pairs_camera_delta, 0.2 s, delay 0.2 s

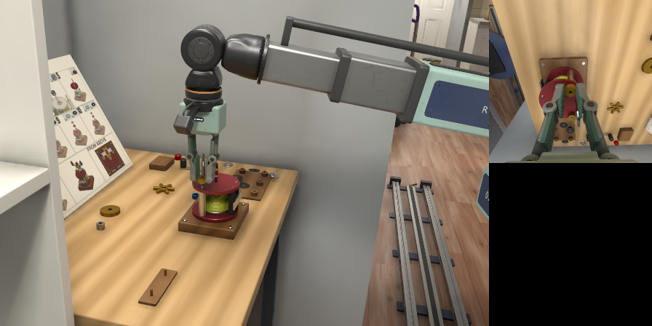R -77 17 903, -4 93 38, -97 -13 20, 17. Base. Camera 466, 4 -93 -36

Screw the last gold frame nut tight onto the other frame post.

position x=-1 y=+9 z=+5 grip=-6 | base forward=+0 left=+0 turn_left=+0.0
